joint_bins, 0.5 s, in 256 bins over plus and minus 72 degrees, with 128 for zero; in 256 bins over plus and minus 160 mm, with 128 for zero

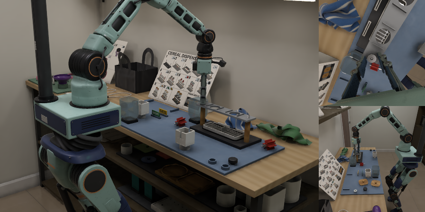R joints -6 40 -18 90 14 52 30, 574 -66 153, 0 0 -100, -74 -68 0, 38. Torso joints 391. Base. Camera -706 -1271 669, 62 73 -30, 76 -64 1

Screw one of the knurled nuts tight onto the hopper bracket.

145 126 152 128 109 127 40 70 128 128 128 128
